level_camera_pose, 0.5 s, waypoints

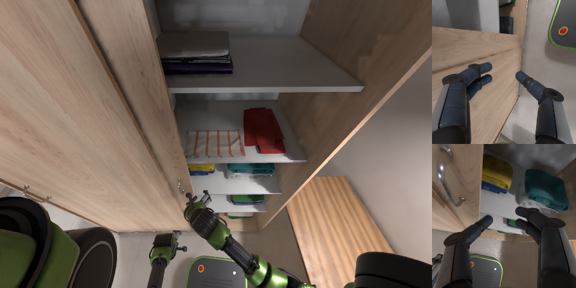R -77 736 301, 10 61 78, 90 -39 19, 38, tips 0 -28 145, 12 27 147, -12 27 146. L -222 1023 166, 5 86 50, -9 51 -86, 40, tips 0 29 146, 12 -28 147, -12 -28 147. Base. Head 6 49. Camera 1847, 0 75 66, 100 0 0
R481684325510561578590461519038t500500500i500500500m500500500 L444756292505586550491551414040t500500500i500500500m500500500 B500500500 E500500

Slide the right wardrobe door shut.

R451698326505583556600500491038 L444756291505587550491550414039i500501500
